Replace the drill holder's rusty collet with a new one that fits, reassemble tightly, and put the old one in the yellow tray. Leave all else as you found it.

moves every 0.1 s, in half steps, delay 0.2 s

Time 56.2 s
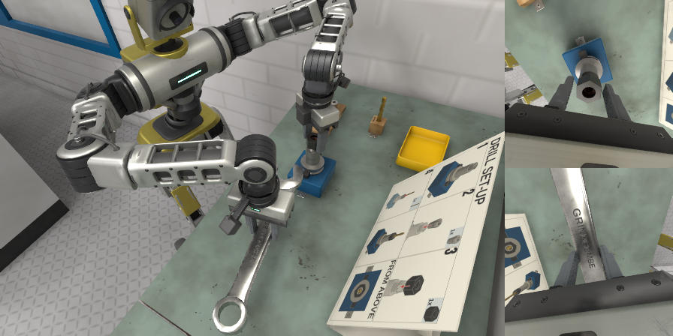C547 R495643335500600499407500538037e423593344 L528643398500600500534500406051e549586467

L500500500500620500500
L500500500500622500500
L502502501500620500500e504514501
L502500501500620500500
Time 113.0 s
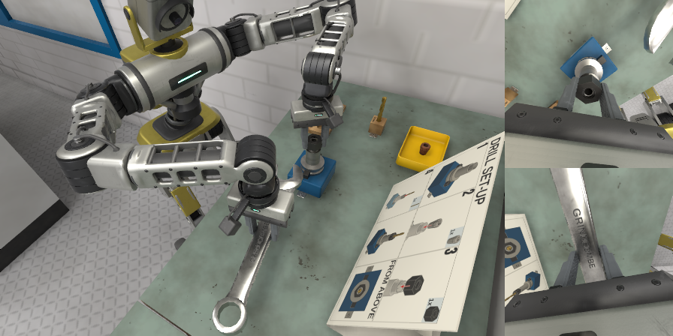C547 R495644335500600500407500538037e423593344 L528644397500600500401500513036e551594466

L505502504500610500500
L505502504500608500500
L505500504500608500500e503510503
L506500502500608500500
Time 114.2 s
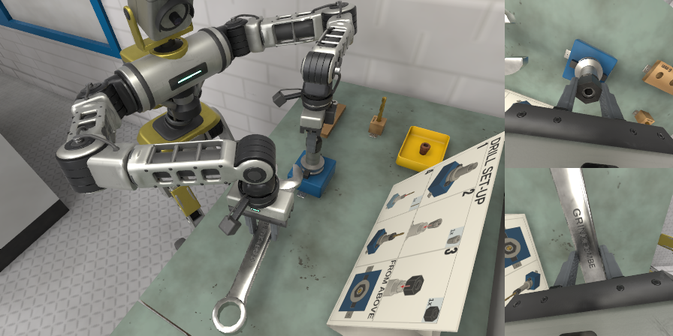C547 R495643335500600499407500538037e424593344 L528645398500600500535500594038e552598466

hold
hold
hold
L500484500
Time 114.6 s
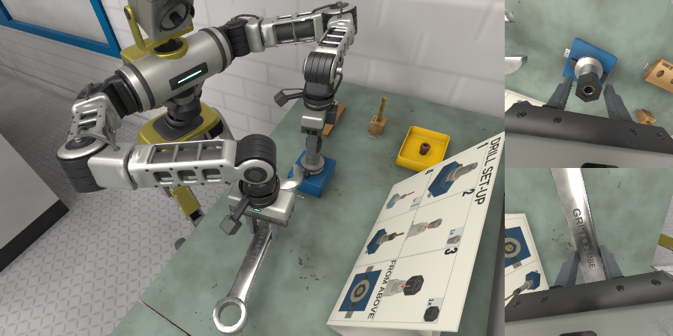C547 R495643335500600499407500538037e424593344 L529645398500600500535500594054e552598466

L502466501
L505444504
L506436508500498500497
L509452511500494500507
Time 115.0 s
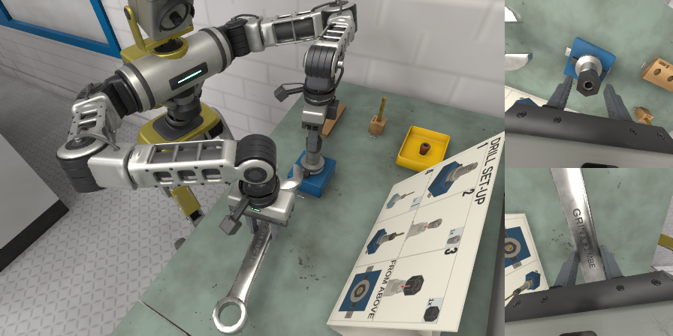C547 R495643335500600499407500538037e424593344 L529640398500600500535500594054e552596466

L511478512500486500500
L517496514500470500500
L526502522501456498494
L543506536501438498500e508498543
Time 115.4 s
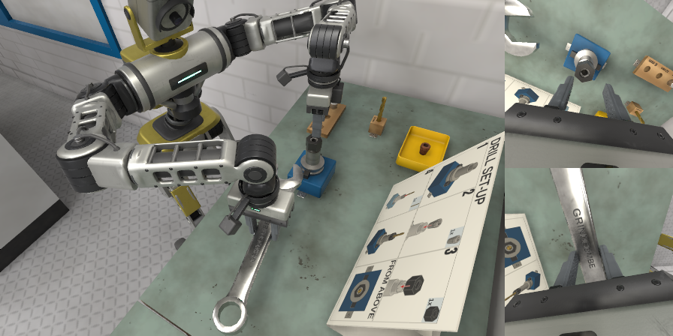C547 R495643335500600499407500538037e424593344 L531632400499600500527501596051e551593467

L557508548500420500496e510498560
L568510559500408500500
L571512568500402500500
L576510569500398500500
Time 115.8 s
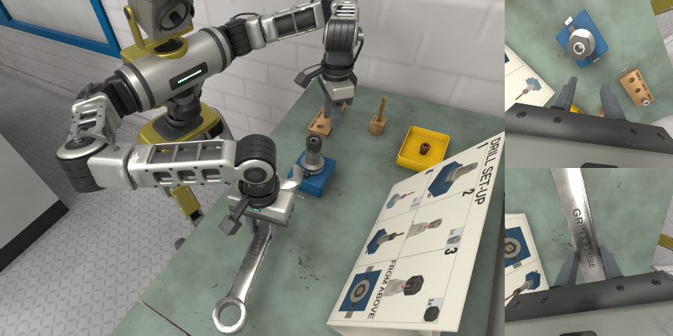C547 R495643335500600499407500538037e423593344 L541633408500600500477500597041e553593476

L578506566500398500500
L579504564501398498500e496506557
L579504564501398498500e494504550
L579504561500398500500e494508545
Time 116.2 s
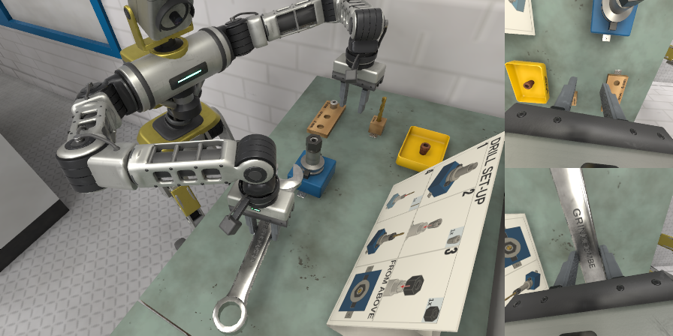C547 R495643335500600499407500538037e423593344 L560635424500600500412500548041e554596494

L579508561500400500500e493510539
L572510560500406500500
L563510556501414498500
L546508541501430498500
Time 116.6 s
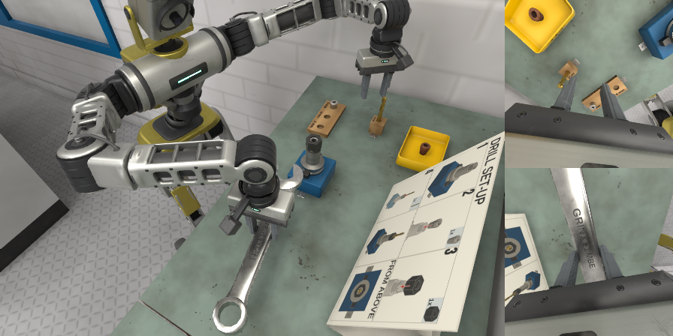C547 R495644335500600499407500538037e423593344 L575636435500600500401500485041e553598501

L532506527500446500500
L520506517500466500500
L514512512500480500500
L509536511
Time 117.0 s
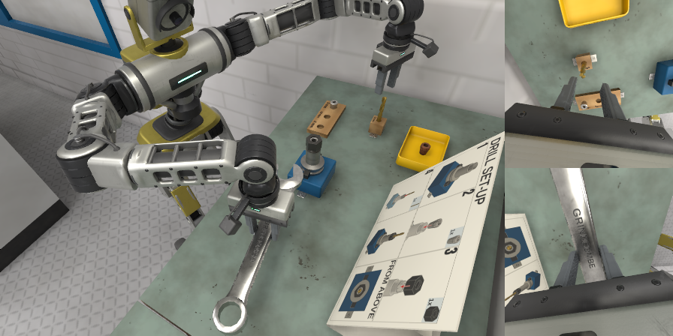C547 R495643335500600499407500538037e424593344 L584638443500600500420500441041e552600506

L508562509
L505568507
L502560501e498508509
L500544500e499504504
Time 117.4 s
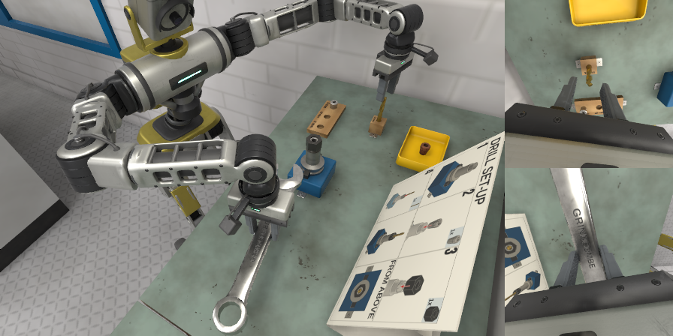C547 R495643335500600499407500538037e424593344 L586649445500600500423500436041e552604508

L499530502
L499518502
L499508502500500500460
hold
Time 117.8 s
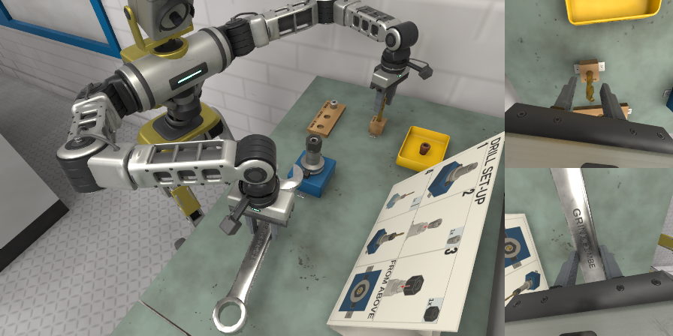C547 R495643335500600499407500538037e424593344 L586656445500600500423500436041e552605509

L500502500
hold
hold
hold
L500484500
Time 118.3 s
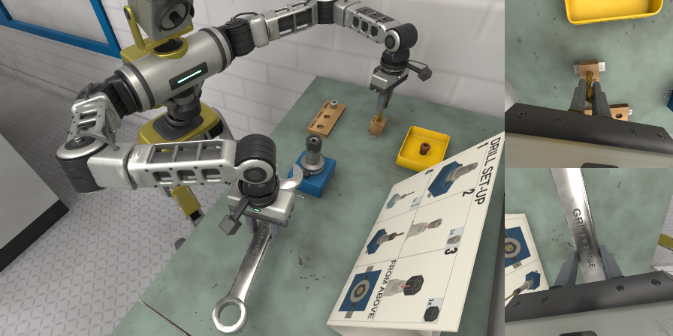C547 R495643335500600499407500538037e424593344 L586657445499600500423500436011e552605508

L498466499
L497446497
L494436495498498499500
L485434487498496499500
L469438474500492500500
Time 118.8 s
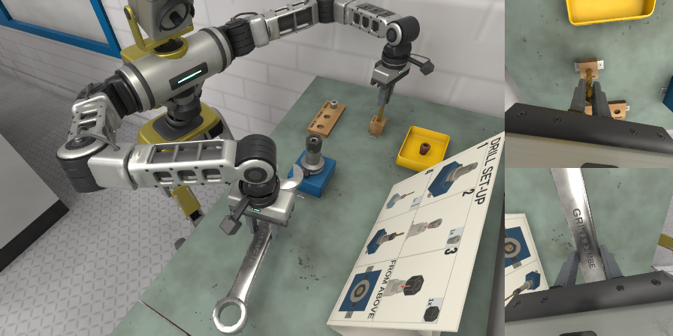C547 R495643335500600499407500538037e424593344 L586651445500600500423500436011e552603508

L449446458500486500500
L433454443500482500500e504472467
L423458436500480500500e505468457
L422458434500480500500e504470451
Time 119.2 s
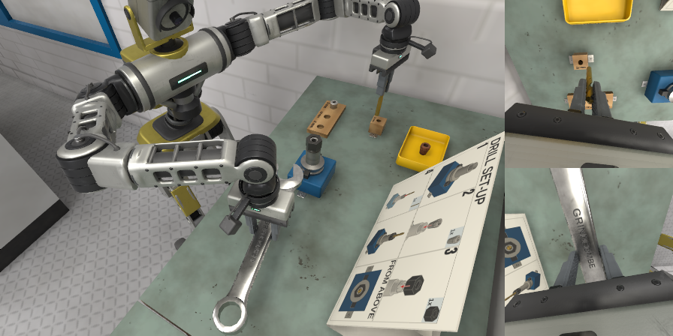C547 R495643335500600499407500538037e424593344 L578637438500600500428500430011e553598503

L422460437500480500500e501472452
L422462437500480500500e498468446
L422462437499480502500
L423460436499480502500
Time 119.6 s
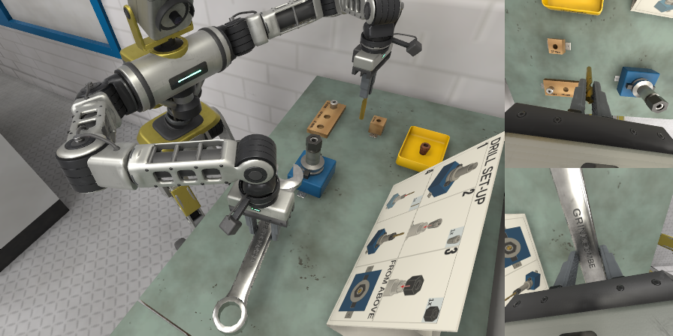C547 R495644335500600499407500538037e424593344 L561628424501600500439501420011e553591492

L426460436500480500500
L425462437500480500500
L424464441499480502500e477462437
L426468445499480502500
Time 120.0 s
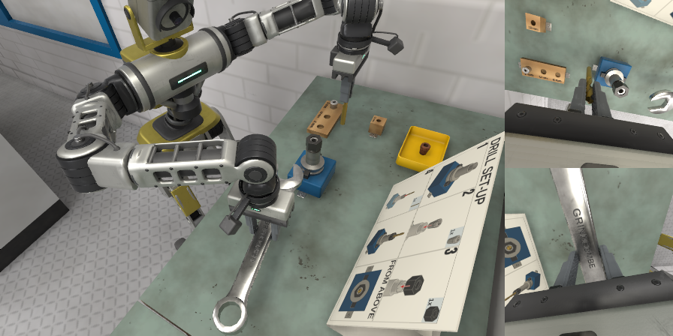C547 R495643335500600499407500538037e424593344 L545620410501600501452501412011e551584477

L442476457500484500500
L459490468500488500500
L476508482
L486520491
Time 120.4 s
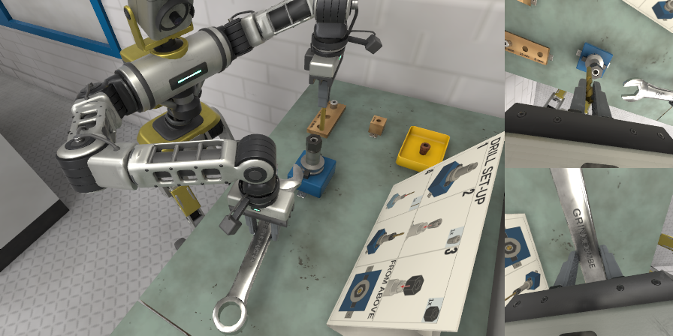C547 R495643335500600499407500538037e424593344 L531614400500600501464501407011e546579466

L496516499
L499506502
hold
hold
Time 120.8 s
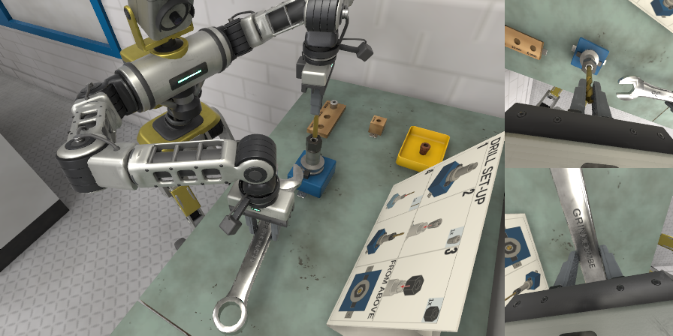C547 R495643335500600499407500538037e424593344 L528617398500600501465501406011e546580465

L500502500
L498506499
L497510500
L499510502
L499510502
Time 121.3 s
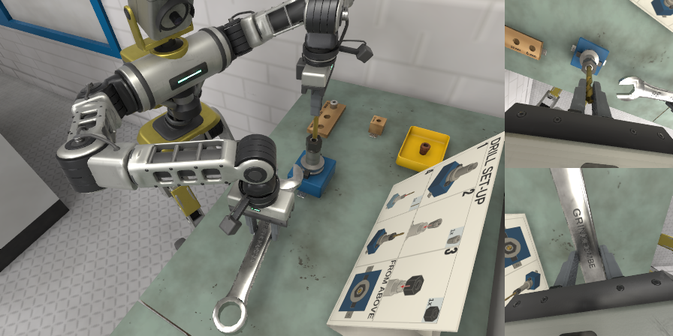C547 R495643335500600499407500538037e423593344 L528618398500600501465501406011e546580465

L500510500
L500510500
L499510502
L499512502
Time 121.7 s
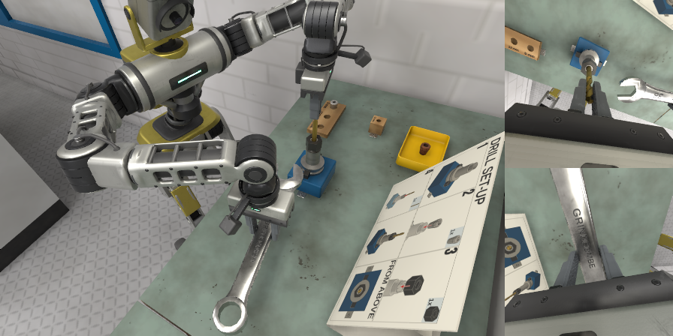C547 R495643335500600499407500538037e423593344 L528620398500600501465501406011e547581465

L500512500
L500510500
L499510502
L499510502
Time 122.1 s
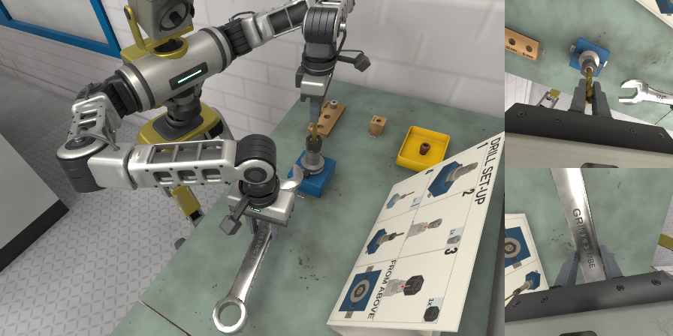C547 R495643335500600499407500538037e423593344 L528623398500600501465501406011e547582465

L502510501
L502510501
L499510502
L499510502
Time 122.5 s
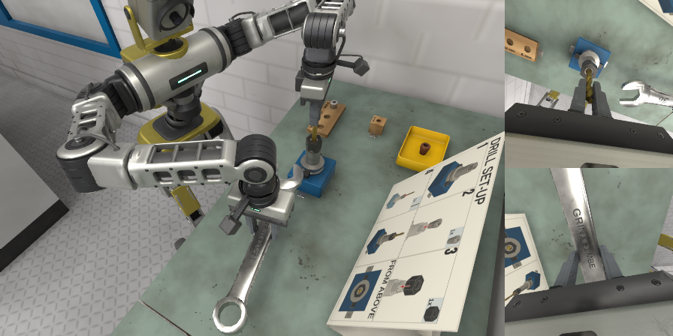C547 R495643335500600499407500538037e423593344 L528625398500600501465501406011e548583466

L500510500
L500510500
L499510502
L499510502
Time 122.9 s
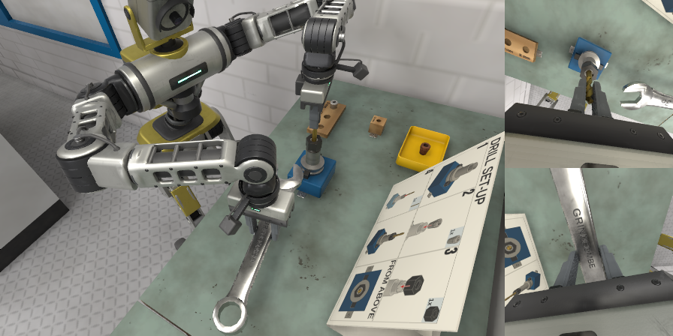C547 R495643335500600499407500538037e424593344 L528628398500600501465501406011e548584466

L500510500
L500512500
L500512500
L499510502
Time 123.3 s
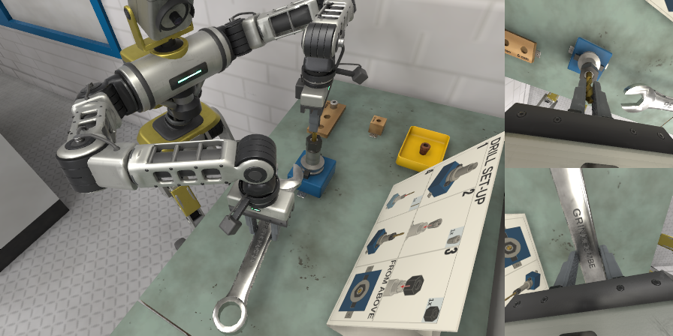C547 R495643335500600499407500538037e424593344 L528630398500600501465501406011e549586466

L499508502
L500506500
L500504500
L500502500498500499525
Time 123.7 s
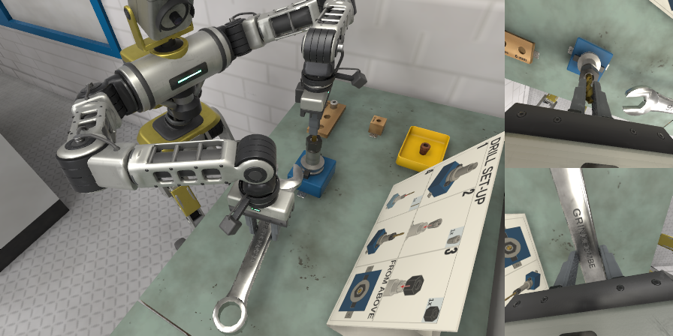C547 R495643335500600499407500538037e424593344 L528632398500600501465501406011e549587466

L499500502
hold
hold
hold
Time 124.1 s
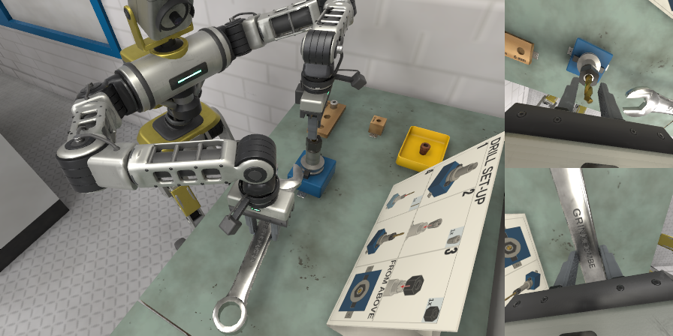C547 R495643335500600499407500538037e424593344 L528633398501600500465500406036e549587466

hold
L502508501500500500516
L502520501
L503530503502498501500
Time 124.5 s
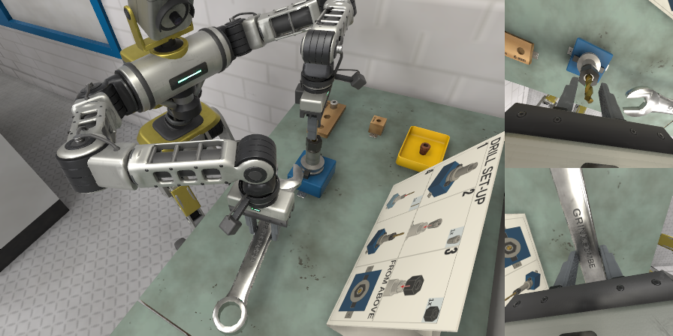C547 R495643335500600499407500538037e423593344 L528634398501600500465500406038e549587466

L503534503
L502528501
L499520502
L497512500
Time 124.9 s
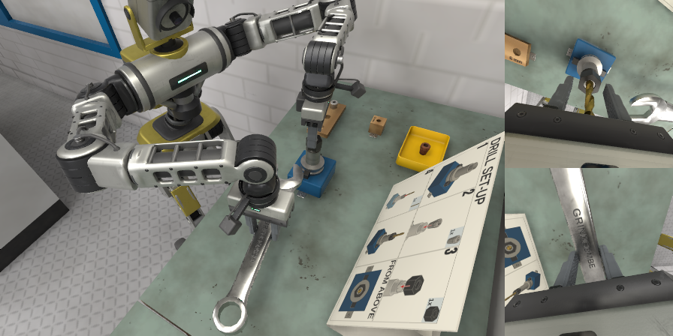C547 R495643335500600499407500538037e423593344 L528640398500600501466501406052e550590466

L499506502499500502460
L500500500499500502460
L500498500500500500460
hold
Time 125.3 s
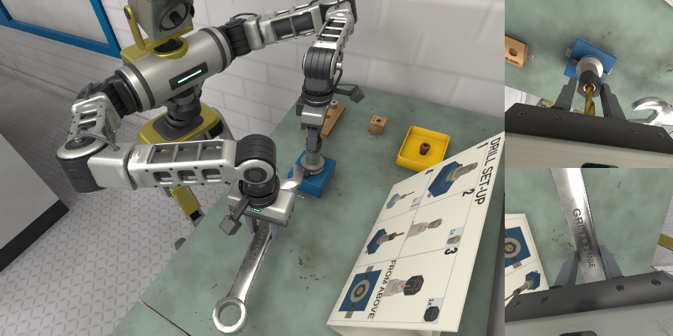C547 R495643335500600499407500538037e423593344 L528642398499600500466500406036e551591466

L500498503500502500500
L502498501500510500500
L502498501501522498500
L502498501501538498500
L502498501500550500500
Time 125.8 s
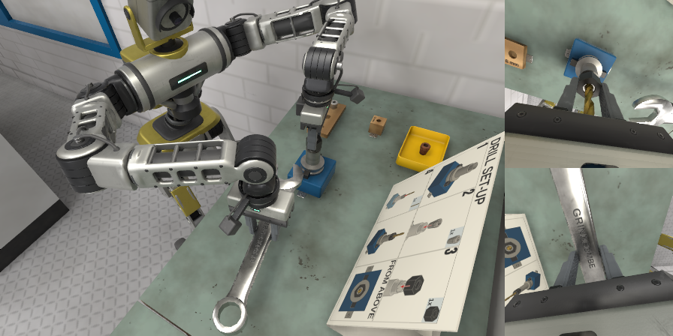C547 R495643335500600499407500538037e423593344 L528642398499600500459500409036e551592466

L502498501500554500500e500500500
L502498501500554500500
L502500501500546500500
L502500501498534499500
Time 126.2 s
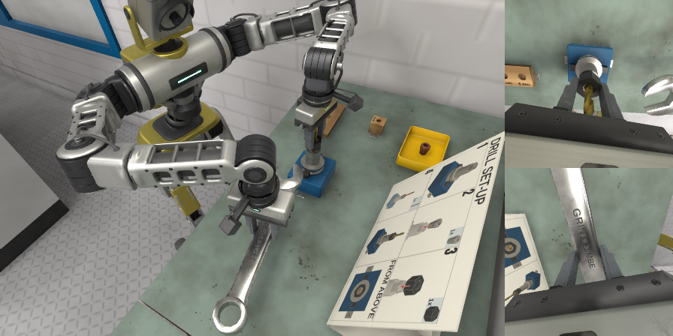C547 R495643335500600499407500538037e423593344 L528642398499600500429500430036e551592466

L502500501498520499500
hold
L502500501501506498500
hold
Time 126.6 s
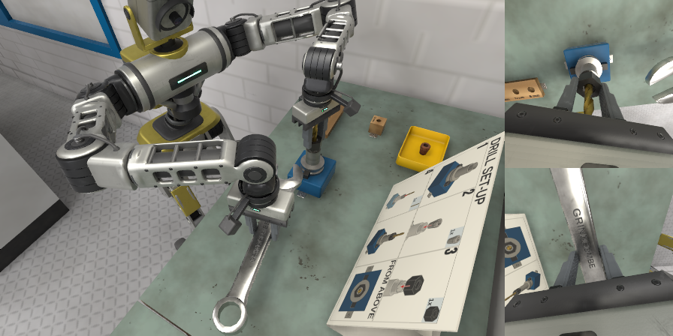C547 R495643335500600499407500538037e424593344 L528642398499600500420500440036e551593466

hold
L500500500500500500500
hold
hold
hold
L500500500500500500516
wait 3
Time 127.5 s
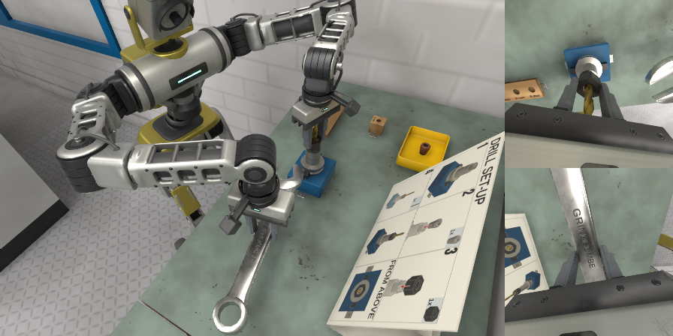C547 R495643335500600499407500538037e424593344 L528642398500600500420500440052e551593466

L499498502
L500488503500504500500
L500474503500506500500
L500448500
L501424498
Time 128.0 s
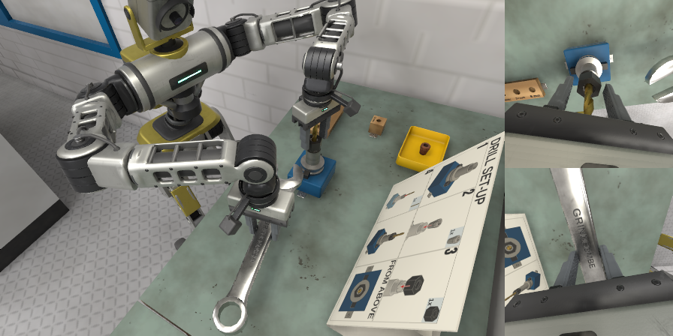C547 R495643335500600499407500538037e424593344 L528640398499600500419500442052e551592466

R498494509501506498500 L501412498
R498494522501514498500 L499412502
R503494537500520500500 L503434518501490498500e490466512
R510496550502526501500 L509460542501478498500
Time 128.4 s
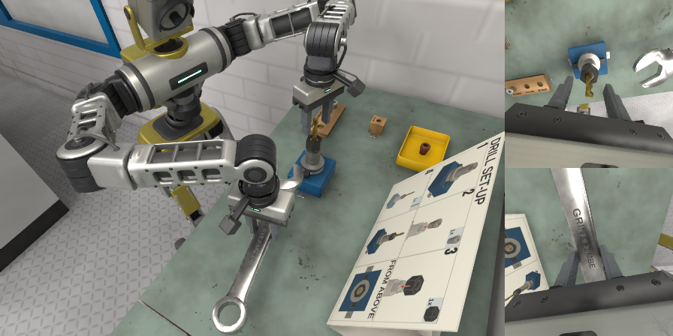C547 R495643336500600500408500539037e423593344 L529627398499600500418500442052e549587465

R513496553502528501500 L517484567500468500500
R511494546501528498500 L518496581500462500500
R508492540501518498500 L516502568500466500500
R508492540 L511502546500476500500
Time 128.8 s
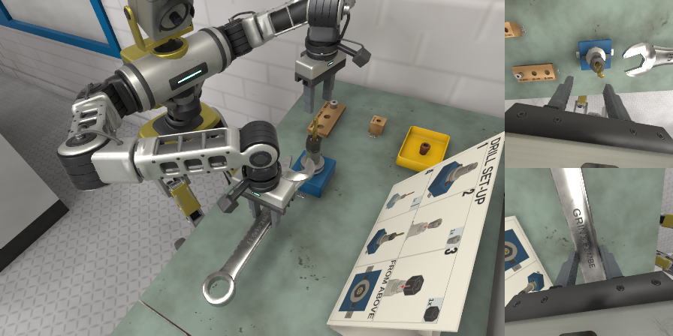C547 R497643346499600500419500558037e425592345 L531617408500600500430500429052e550583476

R509494536 L506502524
R508496530
R506496518500500500500 L500500500500500500500
hold
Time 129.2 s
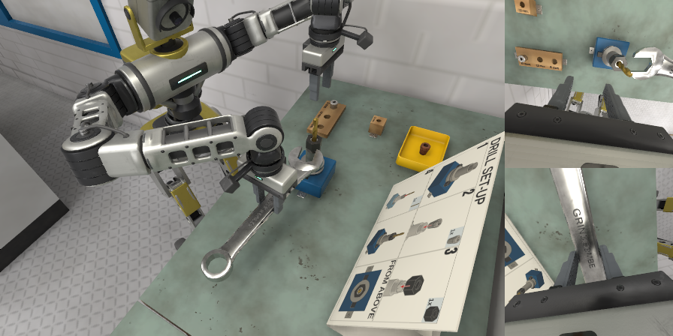C547 R499643354500600500422500562037e427591346 L533618416500600500441500419052e551585483

hold
hold
hold
R502496504499502502500
R505498507
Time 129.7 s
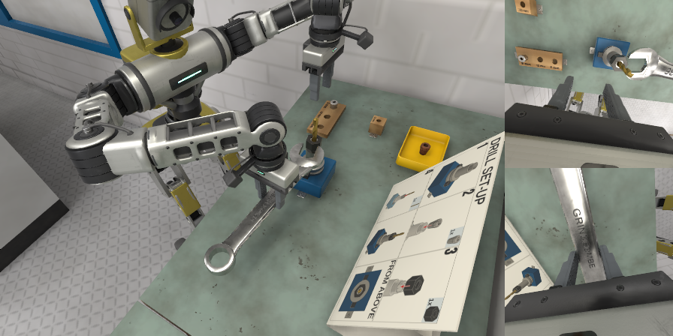C547 R499643355500600500422500563037e428591346 L533618416500600500441500419052e551585482

R506498508499500502500
R505496509
R502496510
R501494511
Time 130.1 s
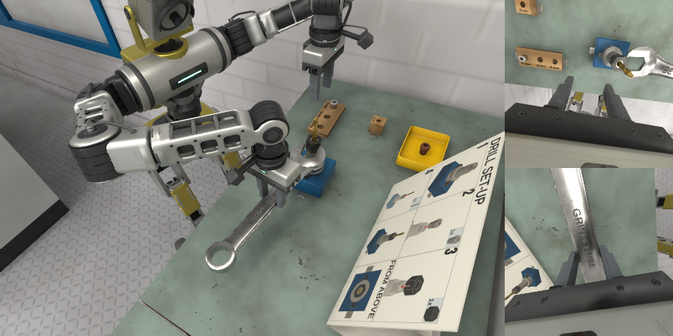C547 R500643356499600499422499563037e430591347 L533618416500600500441500419052e551585482

R504494511
R505494512
R504496511500500500500
R501496511
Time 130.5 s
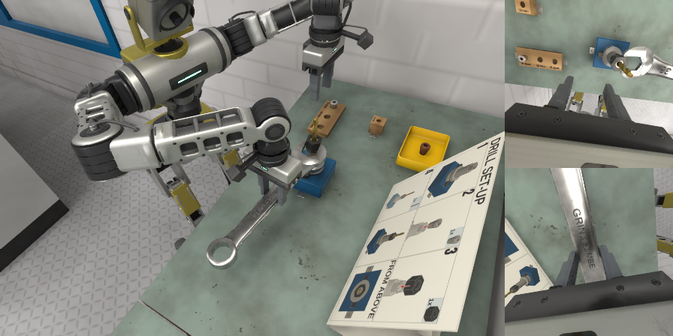C547 R501643358499600499423499563037e431590348 L533618416500600500441500419052e551585482

R502496510
R505494509
R505494509
R504496511
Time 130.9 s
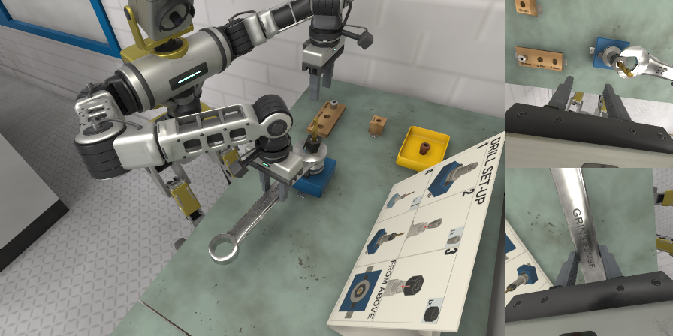C547 R502643360499600499423499564037e432590349 L533618416500600500441500419052e551585482

R504496511
R504496511
R504496511
R504496511
